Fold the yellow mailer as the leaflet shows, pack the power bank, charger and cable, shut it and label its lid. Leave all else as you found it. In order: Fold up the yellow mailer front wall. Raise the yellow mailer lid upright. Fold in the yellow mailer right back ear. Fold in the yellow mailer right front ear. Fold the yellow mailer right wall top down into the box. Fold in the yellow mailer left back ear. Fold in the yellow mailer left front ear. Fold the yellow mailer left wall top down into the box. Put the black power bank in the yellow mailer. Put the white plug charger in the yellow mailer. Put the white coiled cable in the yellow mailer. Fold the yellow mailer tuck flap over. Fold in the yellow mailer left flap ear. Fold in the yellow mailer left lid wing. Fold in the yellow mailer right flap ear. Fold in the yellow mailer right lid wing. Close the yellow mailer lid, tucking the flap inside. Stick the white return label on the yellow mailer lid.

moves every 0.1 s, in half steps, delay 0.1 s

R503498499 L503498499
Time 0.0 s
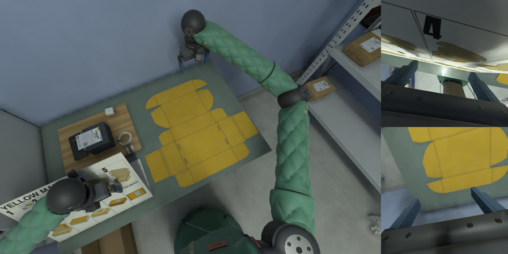C567 R498662394501600499410501456110e604659349 L415677251500600500590500543110e331676177

R503494499 L503494499
R501486498e490494502 L501486498e502496505
R501476498e490484502 L501478498e501486503
R502468496e490474502 L501468498e501476503
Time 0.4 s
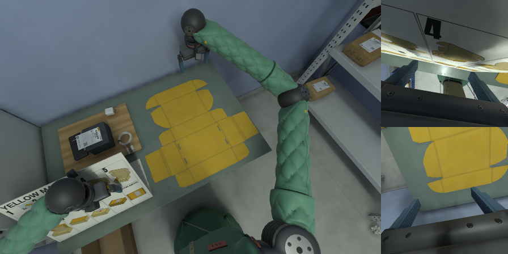C567 R498661394501600499410501456110e604658349 L415675251500600500590500544110e331676177

R503462497e490468502 L503460497e502470505
R503454499e490460502 L503452499e501462507
R503448499e488460503 L503448499e500462509
R501450498e488462503 L501452498e501466507
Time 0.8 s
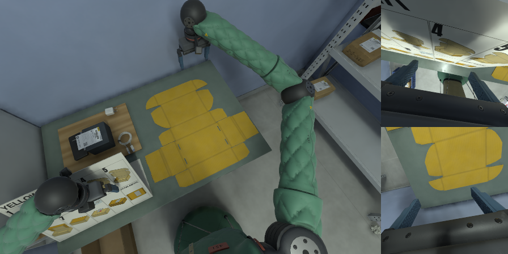C567 R498652394501600499410501456110e604650349 L415667251500600500590500544110e330668177

R501458498e488466503 L501460498e502468505
R501462498e490468502 L503462499e502470505
R501456498e490464502 L503456499e501466507
R503458499e490466502 L503458499e502468505
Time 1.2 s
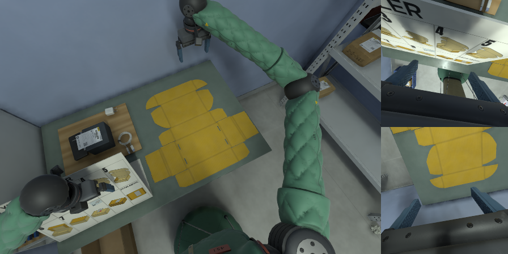C567 R498643394501600499410501456110e603642349 L415658251500600500590500543110e330659178

R503458497e490464502 L501458498e502466505
R501464498e490468502 L503462499e502470505
R501458498e489464504 L503458499e502466505
R503456499e490462502 L503454499e502464505
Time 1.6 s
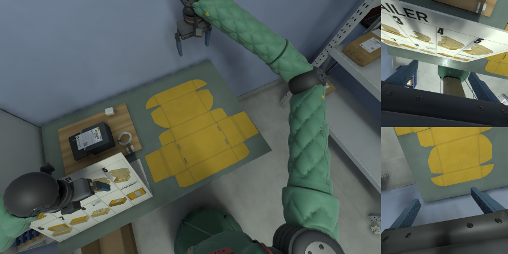C567 R498635394501600499410501456110e604633349 L415650251500600500590500544110e330651178

R503450497e490458502 L502452496e501460503
R503450497e488458503 L502450496e502460505
R501452498e488460503 L503452499e501464507
R501454498e488458503 L503454499e501462507
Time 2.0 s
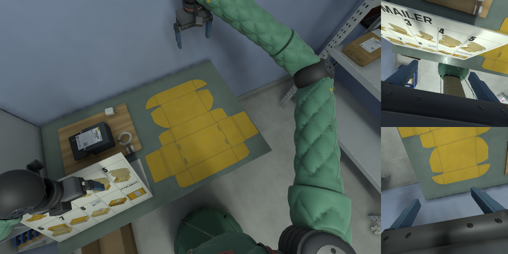C567 R498625394501600499410501456110e604624349 L415640251500600500590500544110e330641177

R501460498e490464502 L503460499e502468505
R503462499e490468502 L501462498e502470505
R503460499e488468503 L501460498e502470505
R503460497e488466503 L503460497e502470505
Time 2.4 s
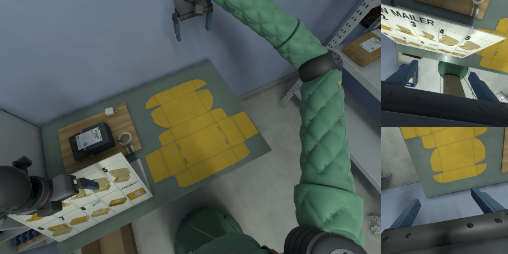C567 R498617394501600499410501456110e604615349 L415632251500600500590500544110e330633178

R502458496e489464504 L503458497e502466505
R503452499e488458503 L503450499e501460507
R503452499e488460503 L503452499e501462507
R501454498e488460503 L503456499e502464505
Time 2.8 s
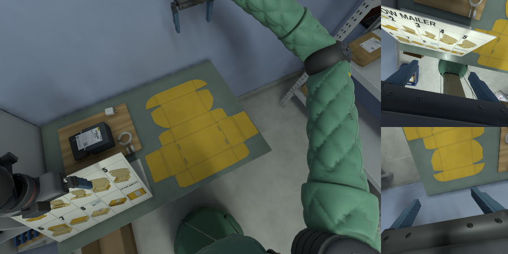C567 R498608394501600499410501456110e604606349 L415622251500600500590500544110e330624177

R501462498e490462502 L501460498e501466503
R502466496e490468502 L501466498e503470503
R503476497e490480502 L503476497e501482503
hold
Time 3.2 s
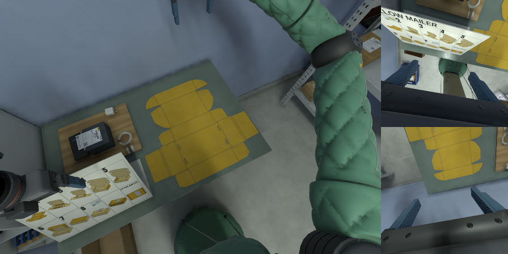C567 R498600394501600499410501456110e604598349 L415615251500600500590500544110e330615177

R503496499
hold
hold
hold
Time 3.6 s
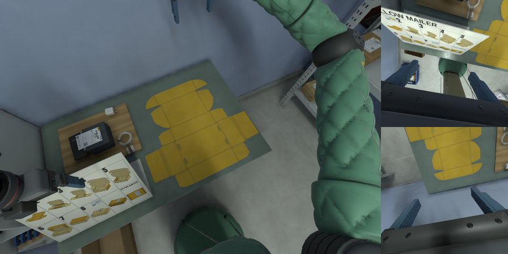C567 R498600394501600499410501456110e604597349 L415615251500600500590500544110e330614177

hold
B498496500
B493486500
L507494499 B487473500
B482462500
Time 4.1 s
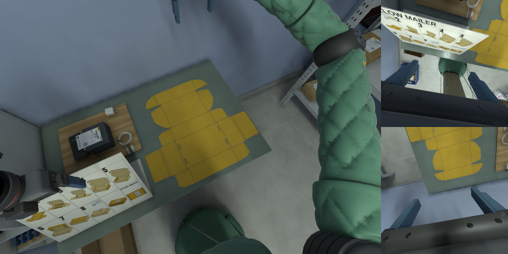C567 R499600394502600499410501456110e607596349 L416615251500600500590500544110e333614177

B478454500
B475448500
B473446500
B475450500
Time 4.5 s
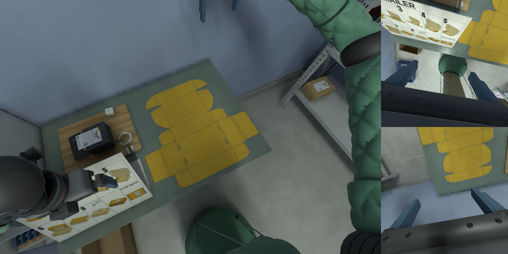C567 R523600394501600499410500456110e630597349 L440614251500600500590500543110e355614179

B478456500
B485468500
B491480499
hold
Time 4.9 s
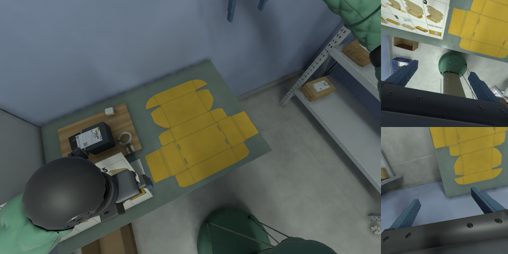C567 R543600394501600499410500456110e648596349 L460614251499600500590501544110e375614177

hold
hold
hold
hold
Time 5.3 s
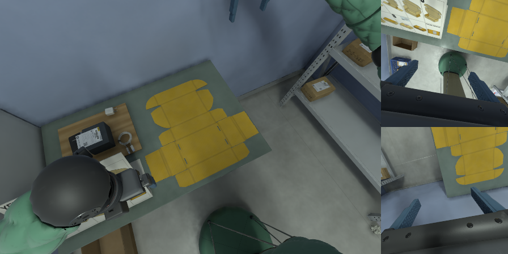C567 R543600394501600499410501456110e650596349 L460615252500600500590500544110e377614177

hold
hold
hold
hold
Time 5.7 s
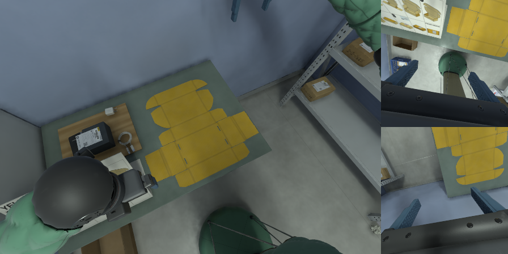C567 R545600394501600499410500456110e651596349 L462614252500600500590500543110e377614177

hold
hold
R503498497 L503498497
Re490498502 Le501504503
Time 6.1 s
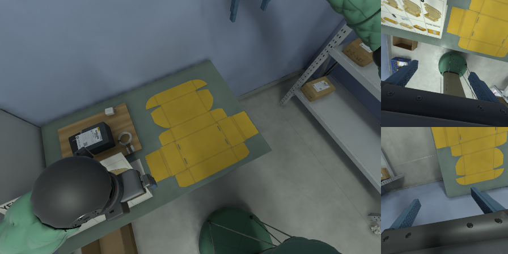C567 R544600394501600499410501456110e650596349 L461615252500600500590500543110e377614177

Re492496503 Le502500501
Re492494503 Le503496499
hold
Re493492501 Le502494496
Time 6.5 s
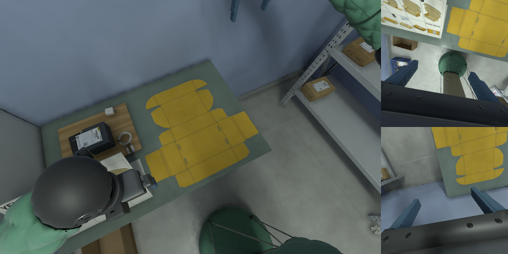C567 R544600394501600499410501456110e651595349 L461614252500600500590500544110e377612176

Re495488502 Le501488494
Re496484500 Le502484492
R503500497e496488500 L503500497e503488493
Re496484500 Le502484490
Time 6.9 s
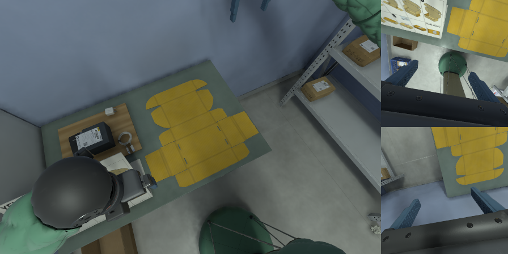C567 R544600394501600499410501456110e652592349 L461615251500600500590500543110e377609174

Re496484500 Le502484490
Re496482500 Le502482490
Re496482500 Le503482493
Re494482499 Le503482493
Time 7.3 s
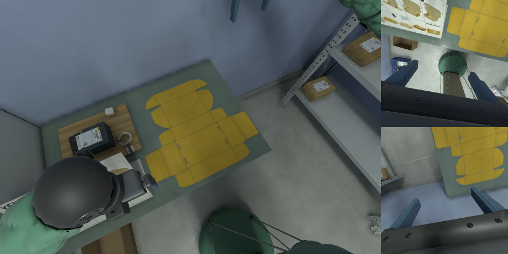C567 R544600394501600499410501456110e654588348 L461615251500600500590500544110e377604170

Re493484501 Le503482493
Re493482501 Le503480493
Re493482501 Le503482493
Re493482501 Le505482494
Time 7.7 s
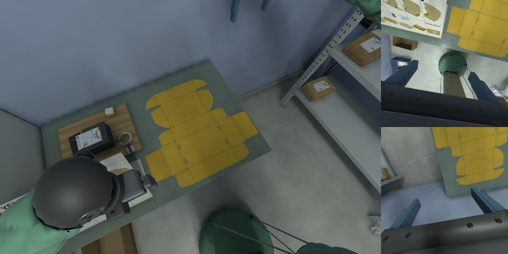C567 R544600394501600499410501456110e656583348 L461615251500600500590500543110e378599167

Re494480499 Le503478493
Re493480501 Le503478493
Re493482501 Le504480495
Re491482500 L503496499e503480497
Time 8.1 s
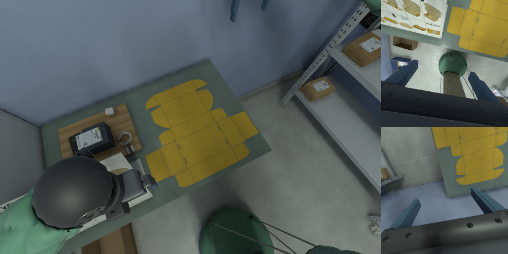C567 R544600394501600499410501456110e657578347 L461615251500600500590500543110e378594164

Re491482500 Le503480497
Re491482500 Le503480497
Re491482500 Le505482498
Re491482500 Le505480498
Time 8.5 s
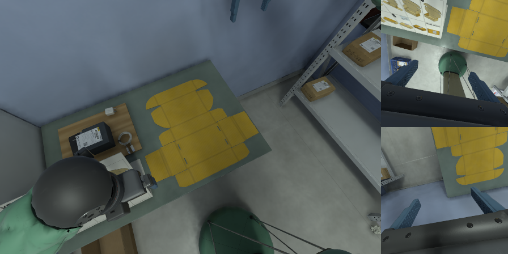C567 R544600394501600499410501456110e658574346 L461615252500600500590500544110e379588161

Re489480499 Le505478498
Re488484501 Le504484500
Re488490501 Le504490502
R503496499 L501496498
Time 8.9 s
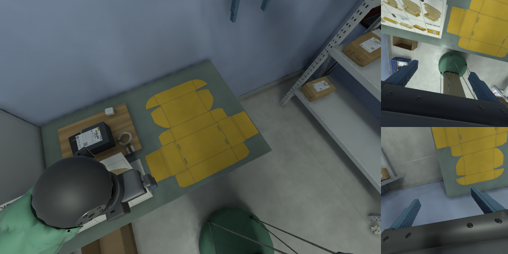C567 R544600394501600499410501456110e659569345 L461615252500600500590500543110e379583159

Re486494502 Le502496505
hold
R502494496
hold
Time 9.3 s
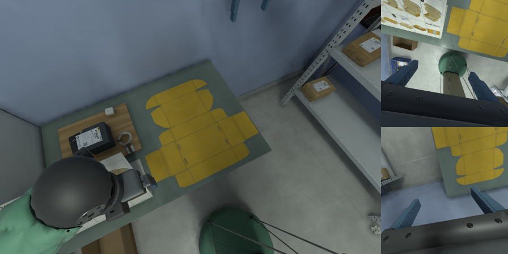C567 R544600394501600499410501456110e659567345 L461614252500600500590500543110e380581158

hold
hold
hold
Le498492510
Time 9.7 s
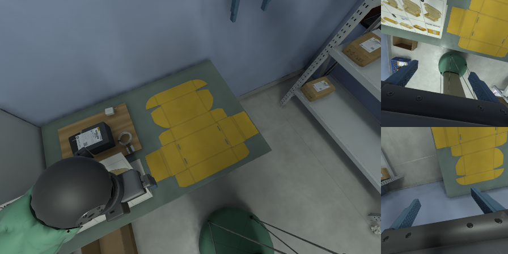C567 R544600394501600499410501456110e660567345 L461615251500600500590500543110e380581158

Le495476511
Le493468510
Le493468510
Le493470510
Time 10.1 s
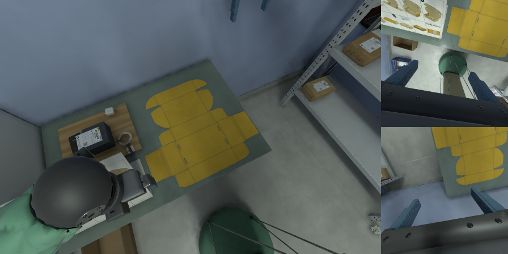C567 R544600394501600499410501456110e660567345 L461615252500600500590500543110e379576158

Le495468511
Le495468511
Le495470511
Le497472512
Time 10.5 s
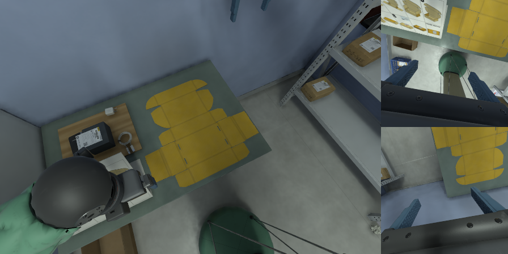C567 R544600394501600499410501456110e660567345 L461615251500600500590500544110e377568159

Le497470512
Le497470512
Le498472514
Le497472512
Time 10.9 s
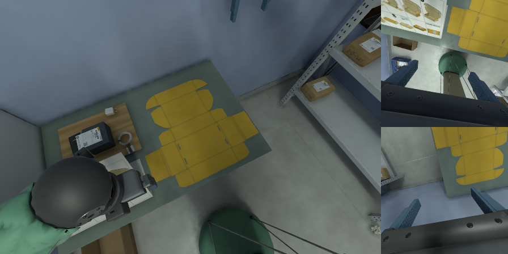C567 R544600394501600499410501456110e660567345 L461615251500600500590500544110e376561159

Le499474513
Le500470515
Le498468514
Le500472515
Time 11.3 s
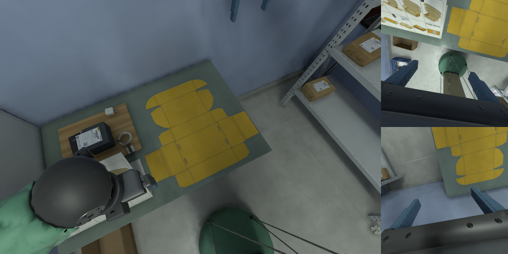C567 R544600394501600499410501456110e660567345 L461615251500600500590500543110e376555160

Le499474513
Le500470515
Re485504504 Le500468515
Re485506504 Le501468518
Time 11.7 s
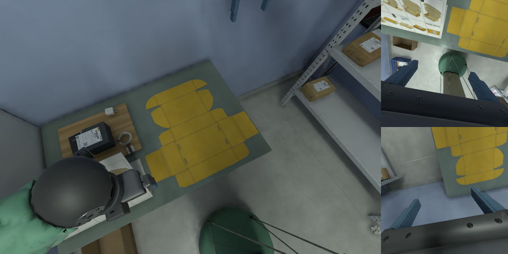C567 R544600394501600499410501456110e660567345 L461615251500600500590500543110e375548160

Le500470520
Le502468519
Le502460519
Le502460519
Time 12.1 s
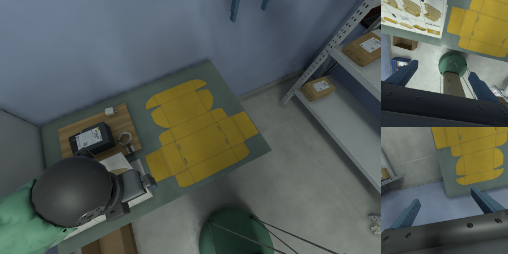C567 R544600394501600499410501456110e660567345 L461615252500600500590500543110e376542161

Le504466520
Le504464520
Le503468517
hold
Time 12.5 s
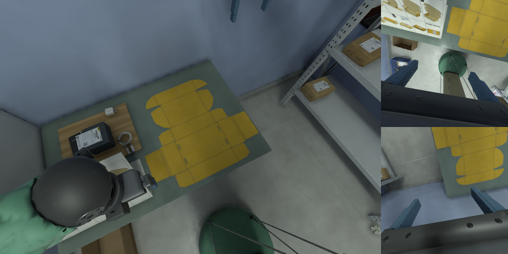C567 R544600394501600499410501456110e660568345 L461615252500600500590500544110e376534162

hold
hold
hold
R501508487500506500500 L509504509500506500500
R500522471500512500500 L516512523500512500500
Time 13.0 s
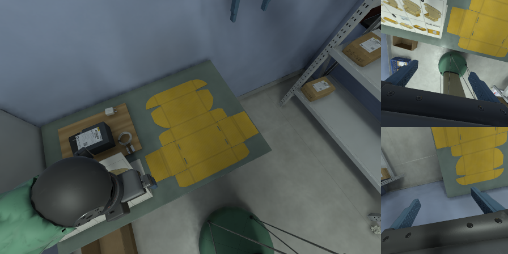C567 R544600394501600499410501456110e660567345 L461615251500600500590500544110e376531163

R500538458500518500500 L523522537500518500500
R499548451501524503500 L525528547500524500500e508494587
R498554442501528503500 L530532554500528500500
R501554436500530500500 L534532555502528501500
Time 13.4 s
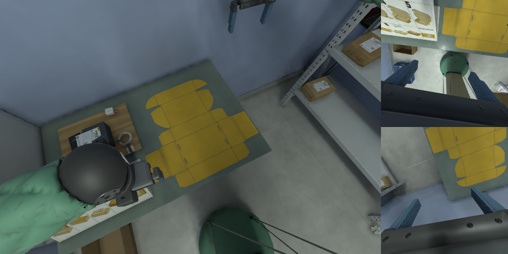C567 R543608386501600499405500469110e662572344 L465619259500600500595500531110e377530176

R499556431500530500500 L535534558502530501500
R497558430499530502500 L535534558500530500500e520506600
R498560433499530502500 L532534559500530500500
R497560435499530502500 L532534559502530501500
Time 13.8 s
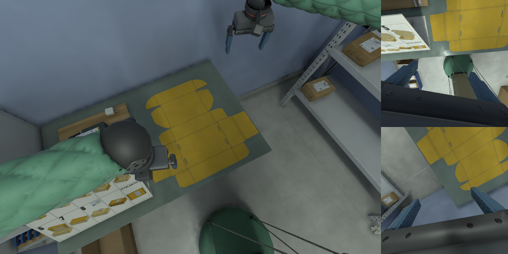C567 R543620373500600499400500490110e666579341 L471627272500600500599500510110e380531196

R498558437502530501500 L529536556502530501500
R496556437502530501500 L528538553501530498500e527516579
R496556437499530502500 L527542552501530498500
R498556437499530502500 L522544548502530501500
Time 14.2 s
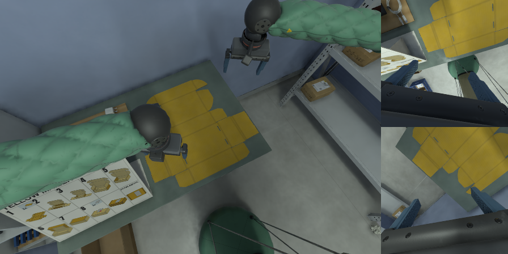C567 R542634360499600500401499513110e668586338 L478636285500600500599500487110e385534213

R499558436499530502500 L519548544503530499500
R497556435502530501500 L517548543503530499500
R495556434502530501500 L513552539503528499500e527532552
R494558431499530502500 L509558537503530499500
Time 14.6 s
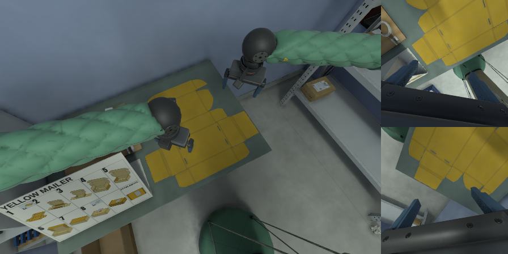C567 R542646347498600501406498535110e669594334 L482646295500600501594500466110e390539225

R495558434499530502500 L506558536503530499500
R495560436500530500500 L505560537503530499500e523536541
R494560438500530500500 L501558536503528499500
R493558439502530501500 L501558536503530499500
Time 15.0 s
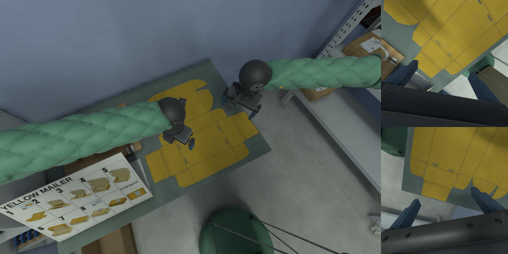C567 R541660333498600501417498555110e669603330 L483659304501600501584500445110e395545234

R496556438502530501500 L502558534503530499500e523536535
R496556437499530502500 L504556535503530499500
R496556438499530502500 L504556535503530499500
R496558441502530501500 L505560533503530499500e530542536
